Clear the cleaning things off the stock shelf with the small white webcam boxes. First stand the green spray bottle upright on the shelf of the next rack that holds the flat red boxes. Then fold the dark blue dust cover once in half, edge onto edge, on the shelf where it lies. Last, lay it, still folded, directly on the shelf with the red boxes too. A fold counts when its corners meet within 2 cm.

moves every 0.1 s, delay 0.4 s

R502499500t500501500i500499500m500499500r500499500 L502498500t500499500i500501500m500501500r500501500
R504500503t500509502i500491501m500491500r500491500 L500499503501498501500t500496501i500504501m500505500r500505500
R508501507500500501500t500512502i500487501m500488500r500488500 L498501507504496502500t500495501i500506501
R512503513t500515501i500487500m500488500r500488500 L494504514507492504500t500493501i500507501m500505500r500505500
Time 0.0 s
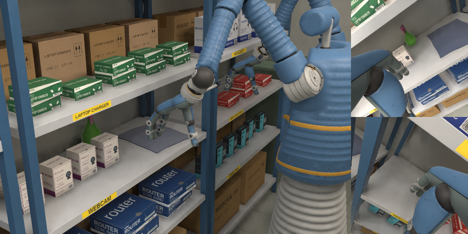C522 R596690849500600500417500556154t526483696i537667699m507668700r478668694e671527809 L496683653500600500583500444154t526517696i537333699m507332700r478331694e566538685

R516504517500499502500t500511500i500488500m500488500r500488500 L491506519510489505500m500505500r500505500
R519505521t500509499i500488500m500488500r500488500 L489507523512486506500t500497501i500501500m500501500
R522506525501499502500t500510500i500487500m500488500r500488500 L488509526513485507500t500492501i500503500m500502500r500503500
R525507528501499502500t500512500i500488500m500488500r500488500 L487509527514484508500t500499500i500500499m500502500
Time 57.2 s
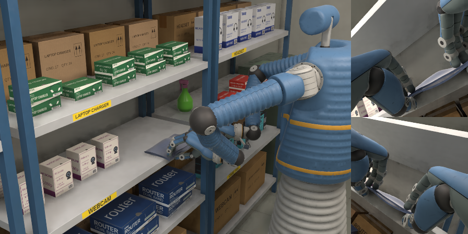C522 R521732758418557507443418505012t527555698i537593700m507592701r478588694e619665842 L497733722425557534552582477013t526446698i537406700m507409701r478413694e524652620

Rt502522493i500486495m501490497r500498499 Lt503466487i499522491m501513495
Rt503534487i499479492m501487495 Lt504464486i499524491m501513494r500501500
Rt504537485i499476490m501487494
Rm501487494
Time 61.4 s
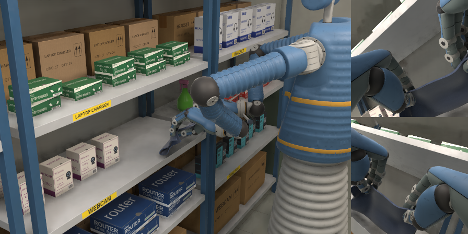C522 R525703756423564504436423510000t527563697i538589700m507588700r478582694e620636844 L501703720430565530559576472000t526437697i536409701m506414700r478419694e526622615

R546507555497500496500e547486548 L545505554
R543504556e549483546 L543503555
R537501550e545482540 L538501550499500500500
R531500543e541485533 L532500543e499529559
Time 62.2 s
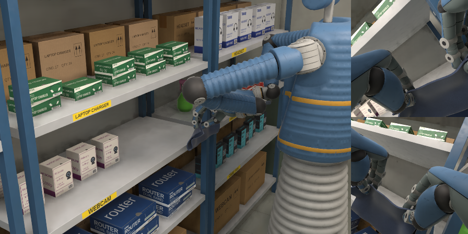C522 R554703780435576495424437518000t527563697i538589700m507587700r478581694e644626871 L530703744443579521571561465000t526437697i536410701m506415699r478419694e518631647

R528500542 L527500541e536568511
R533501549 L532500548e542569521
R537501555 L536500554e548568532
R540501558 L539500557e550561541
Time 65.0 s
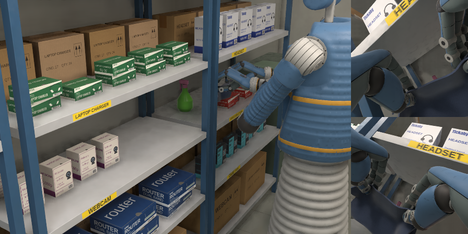C522 R581687883418557506443418506000t528563697i538589700m507587700r478581694e732600891 L557687848425558532553581476000t527437697i538409701m506414700r478419694e585692716

R476530511e456521500 L474530510e501497505
R488532505 L486532505e506500504
R500533499 L498532498e508504501
R513531490 L511530490
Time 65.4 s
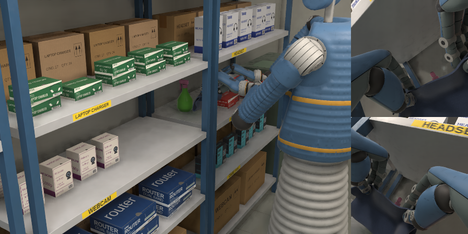C522 R566695889418557506443418505000t528563697i538589700m507587700r478581694e709603894 L542695854425557532552582477000t527437697i538410701m506414700r478419694e578688717

R522527485 L520527484
R527524481 L525524481
R528523480 L527522480e514511492
R527523481 L526522481500500500500e516511493
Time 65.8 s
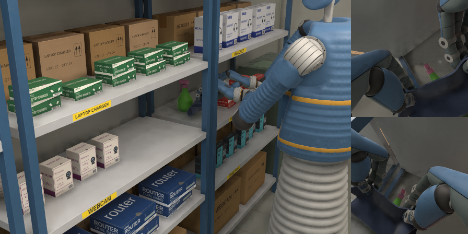C522 R563705891418557506443418505000t528563697i538589700m507587700r478581694e702608893 L539705856425557533552582477000t527437697i538410701m506414700r478419694e579688717

R525522482501500500500 L525522482e516511494
R523522484 L523522484
R522520485501499501500 L521521485500499501500
R519519486 L518519486
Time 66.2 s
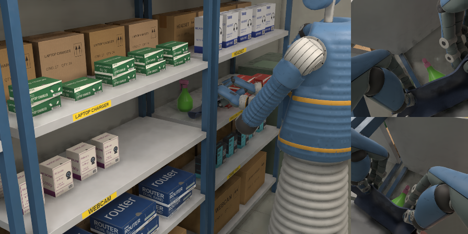C522 R571713885418557508443418505000t528563697i538589700m507587700r478581694e703613893 L547713850425557534552582477000t527437697i538410701m506414700r478419694e582692713

R517516488 L516516488
R511510491 L511510491500500500500
R506505495
hold
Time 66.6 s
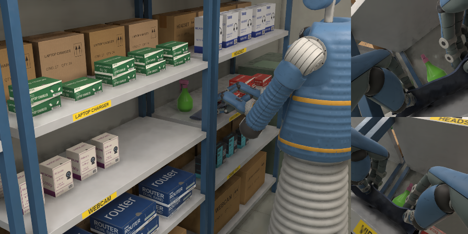C522 R579721880418556508444417505000t528563697i538589700m507587700r478581694e704618893 L555721845424556534551583477000t527437697i538410701m506414700r478419694e587696710

hold
hold
hold
hold
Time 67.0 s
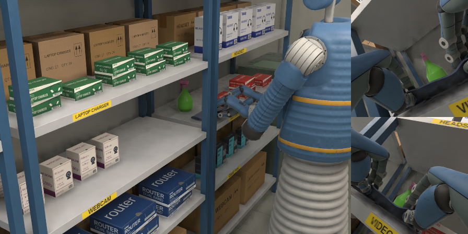C522 R582725878417556508445417504000t528563697i538589700m507587700r478582694e703621892 L558725842424556534551583478000t527437697i538410701m506414700r478419694e589698708

R499494499t503532487i498478492 L498495499t504467487i497524491m501510495
R496491499t501518493i498489495m500499497r500505500 L496491500t502482492i498512494m501500497r500491501
R494488499t500491499i499512499m500515499r498523501 L494488501t500509499i499491498m501485499r500479501
R493487499t499472501i499525500m500528501r500530501 L493488501t500528501i500476499m501479500r501474500e498497504
R494487498t499467502i500525500m500525501r501521500e500498500 L493488501t500533502i500474500m500473501r500473500
R496488498t499477501r501513499e501499500 L496489500t500523501i500482500m500482501r500483499
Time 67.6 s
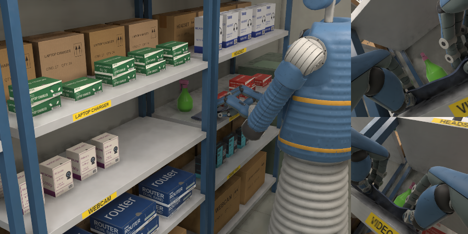C522 R582724878418556508444417504000t528563697i538590701m507588700r478582694e703621892 L558724843424556534551583478000t526437697i537409701m506414700r478419694e589698708

R505491495t500493500r500508499e505500500 L505492496t500508500i500495500m500492500
R515495492i500501500e509501500 L516496492t500501500m500499500
R524497489 L525498488t500499500i500501500
R529497486500500500500i500499500 L530497486500500500500
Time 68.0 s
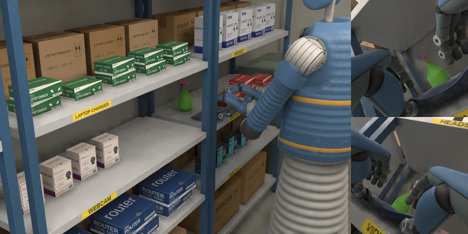C522 R580721878418556508444417504057t526533698i537616700m507616700r478612694e704619892 L555720844424556533551583477058t526467698i537383700m507384700r478384694e587697709

R533493485498500497500 L534492484498500497500e512507498
R537487484496500494500 L536486483496500494500e513508497
R537479484493500491500 L537479482494500490500e514507499
R537474484491499488500 L536473482492500488500e515504503
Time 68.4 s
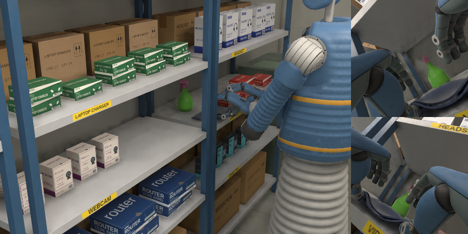C522 R585720876418556508444417504059t526533698i537617700m507617700r478618694e708618893 L560720841425556534551583477059t527468698i537383700m507383700r478382693e589698707

R535471485491499487500 L535472483491500487500e516502507
R532473486491499488500 L532473484491499487500e517501510
R530475487491499489500 L530475486492499488500e518500513
R526478488492499491500 L526477488493499490500e517499514
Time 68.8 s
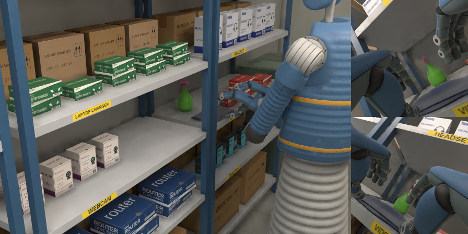C522 R597716871422563506438422509058t527533698i537617700m507617700r478618694e721613892 L572716836429563531557577473059t527467698i537383700m507383700r478382693e592701705

R521480490493500492500 L522481490494500492500
R515486492 L514487492496499495500
hold
L502496497
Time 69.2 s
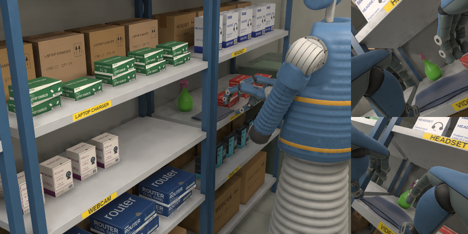C522 R608709866433574499427434515058t527533698i537617700m507617700r478618694e747605886 L584708831440576524568565466058t527467698i537383700m507383700r478382693e597702706

hold
hold
hold
hold
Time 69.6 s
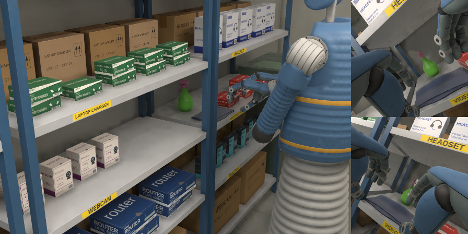C522 R613705864438578495423439518058t527533698i537617700m507617700r478618694e766610877 L589705828445581520572559463058t527467698i537383700m507383700r478382693e600702708

hold
R500497496 L500498497
R499497495 L499498496
hold
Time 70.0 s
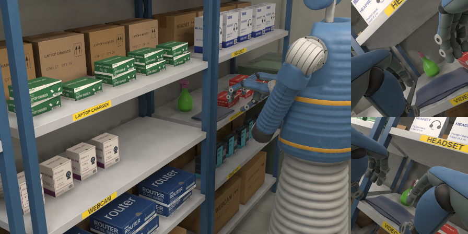C522 R613705864437577495423439519058t527533698i537617700m507617700r478618694e766610876 L588705828445581520572559463058t527467698i537383700m507383700r478382693e600701708

hold
hold
hold
hold
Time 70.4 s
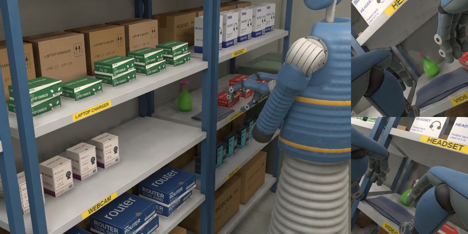C522 R613705864437577495423439519058t527533698i537617700m507617700r478618694e766610876 L588705828444581520572559463058t527467698i537383700m507383700r478382693e600701708

hold
hold
hold
hold
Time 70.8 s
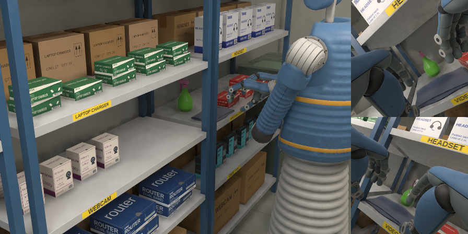C522 R613705863437577495423439519058t527533698i537617700m507617700r478618694e766610876 L588705828444581520572559463058t527467698i537383700m507383700r478382693e600702708

hold
hold
hold
hold
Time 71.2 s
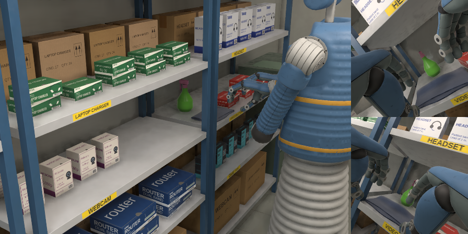C522 R613705864437577495423439519058t527533698i537617700m507617700r478618694e766610876 L588705828444581520572559463058t527467698i537383700m507383700r478382693e600702708

done
